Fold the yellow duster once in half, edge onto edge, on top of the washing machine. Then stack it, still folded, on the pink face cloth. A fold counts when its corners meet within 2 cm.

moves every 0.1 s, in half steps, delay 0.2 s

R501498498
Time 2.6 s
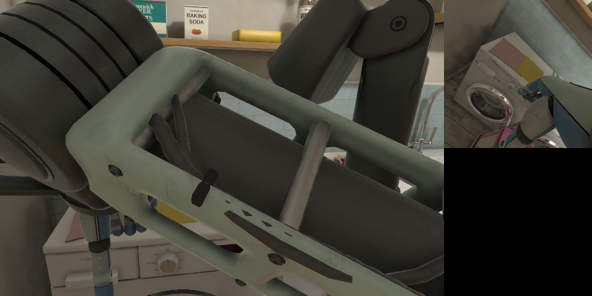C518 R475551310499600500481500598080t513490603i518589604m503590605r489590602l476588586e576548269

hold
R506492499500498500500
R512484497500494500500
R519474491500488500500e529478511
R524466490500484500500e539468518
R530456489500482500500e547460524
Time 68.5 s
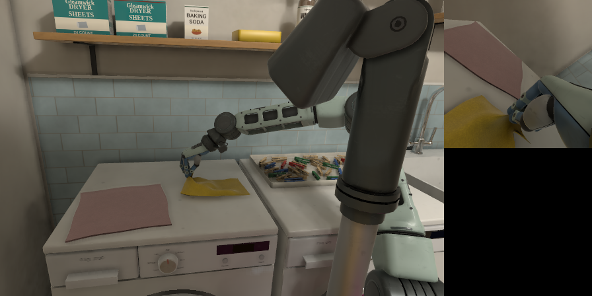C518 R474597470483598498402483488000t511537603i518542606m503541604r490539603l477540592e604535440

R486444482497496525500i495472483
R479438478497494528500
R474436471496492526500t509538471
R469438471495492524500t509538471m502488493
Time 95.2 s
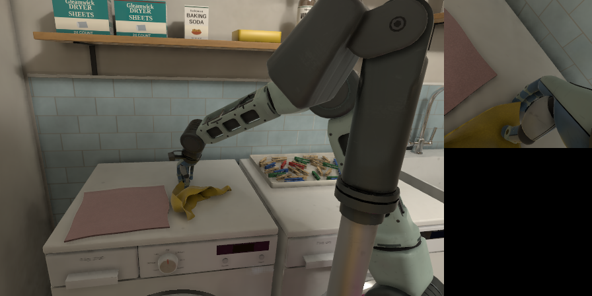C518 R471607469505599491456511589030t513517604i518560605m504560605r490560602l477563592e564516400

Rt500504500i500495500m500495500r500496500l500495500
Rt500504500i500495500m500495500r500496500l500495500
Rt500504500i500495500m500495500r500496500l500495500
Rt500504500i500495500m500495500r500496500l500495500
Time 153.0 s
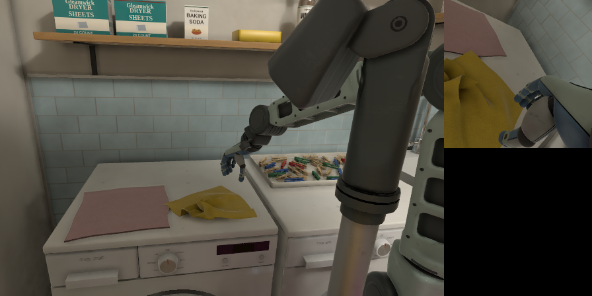C518 R511586446500600500423500564051t512508604i517571605m503571605r489571602l476574592e594502356

R466502510499448502500t500496500i500504500m500504500r500504500l500503499
R462506512499444502500t500496500
R457510511500440500500t500495500i500505500m500506500r500506500l499506498
R453514513502438501500m500504500r500504500
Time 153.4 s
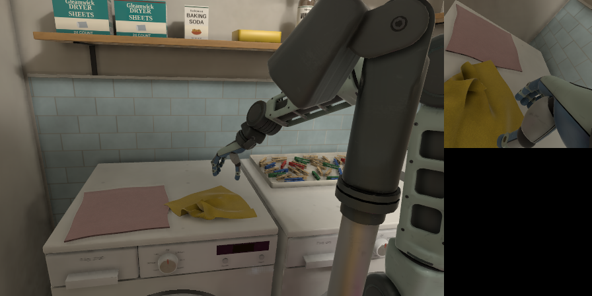C518 R504587448500600500405500531060t512503604i517576605m503576605r489576603l477577591e594503371

R455520512500438503500t500494500i500506500m500506500r500506500l500505498
R457526511499436502500t500496500i500504500
R463532510499436502500t500494500i500506500m500506500r500506500l500505497
R467536508499436502500
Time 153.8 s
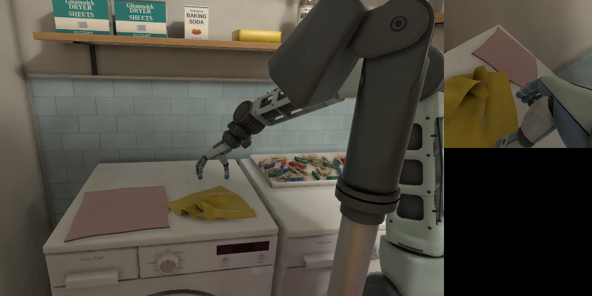C518 R494591451499600500401499484073t512497605i517582605m503582605r489582603l476582589e591508394

R474540506499440502500t500495499i500505499m500506500r500505499l500504498e481548605
R481542506500446500500
R488538503500466500500
R490532500r500501500l500502499
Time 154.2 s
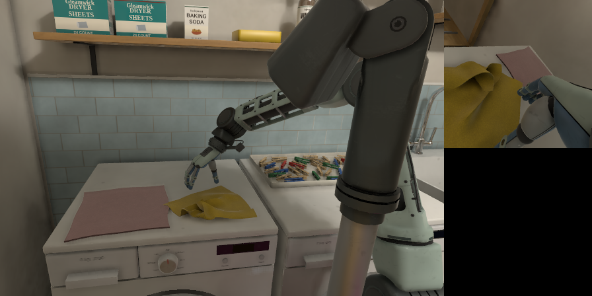C518 R488600453499600499419498441080t512491604i518588604m503588605r489588602l477585587e587518416

R497526500
R500524500
R500516497
R501510498
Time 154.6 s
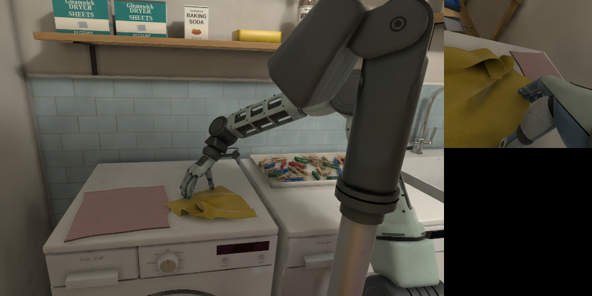C518 R486607453499600499425498434080t512490603i518589604m503590605r489590602l476588586e585521421

R507504500500506500500
R512504501500514500500
R518504503501518498500t501500500
R525504503501520498500t502500500m500497501
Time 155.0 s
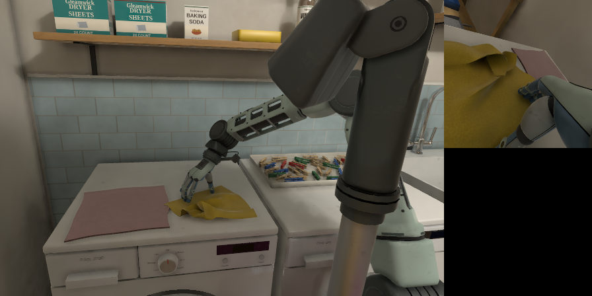C518 R487609453498600498423498436080t511489603i518589604m503592605r489590602l476588586e586520420

R532504501500522500500t503500500
R538504495500522500500t503499500m500495501
R536504484500524500500t503499500
R536504474501526498500m501495501
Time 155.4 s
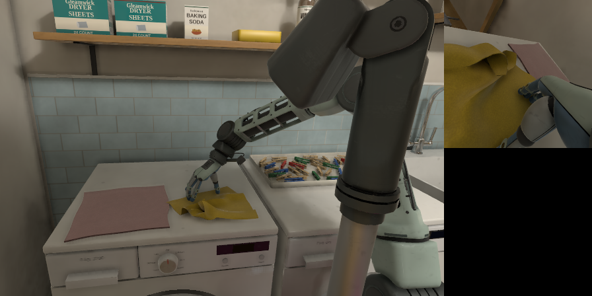C518 R493609454498600499414498450080t511490603i518589604m503592605r489590602l476588586e590516414

R531504463500526497500t503500500m501495501
R523504458498526499500t503501500
R518504454500526500500
R516504455501524498500t502502501
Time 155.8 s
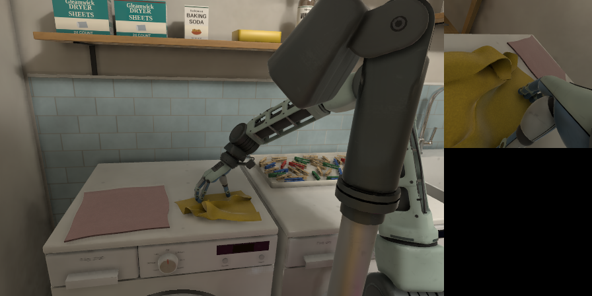C518 R499609448498600499406498465080t513488603i518589604m503590605r489590602l476588586e594510401

R513504455500518497500m501496502
R510504455498512499500
R508506459
R508506461500502497500t501502500m502497501
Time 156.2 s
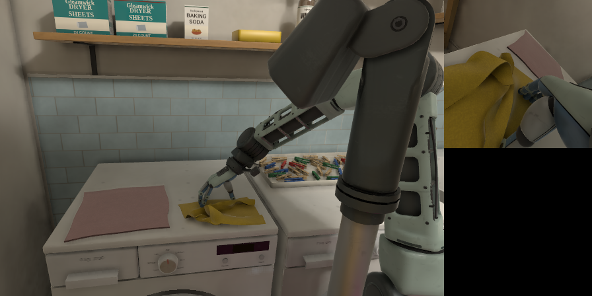C518 R501609439498600500402498480080t513488603i518589604m503589605r489590602l476588586e594506389

R508506461
R508506461t501502500m502498501
R507506463t501502500m502498501
R510506463t501502501
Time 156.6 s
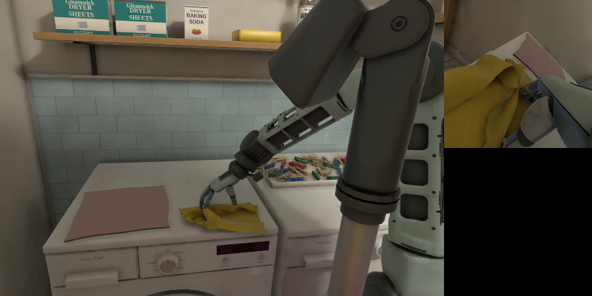C518 R503608432497600500402497482080t513490603i518589604m503589605r489590602l476588586e594504381

R509506464t501503501m502497501
R507506466
R507506470t502504501
R507506473
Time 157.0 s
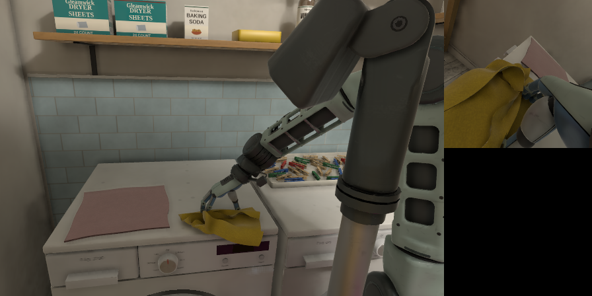C518 R504608425497600500402498482080t513491603i518589604m503590605r489590602l476588586e594503373

R505506479
R503506482t502502500
Rt502501500
hold
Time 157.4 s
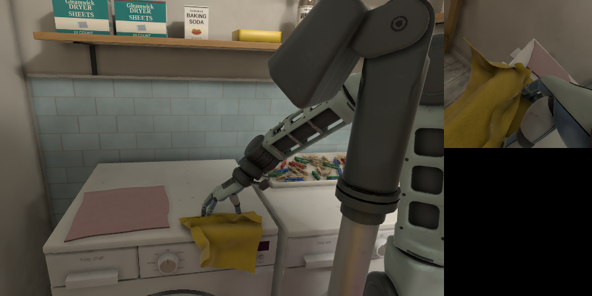C518 R505608420498600500402498482080t513493604i518589604m504590605r489590602l476588586e593503369

hold
hold
hold
hold
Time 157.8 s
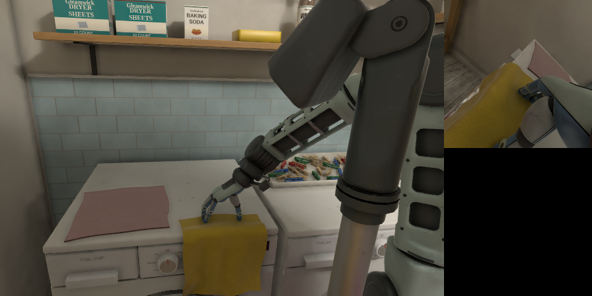C518 R505608420498600500402498482080t513493603i518589604m504590605r489590602l476588586e593503368

hold
hold
hold
hold
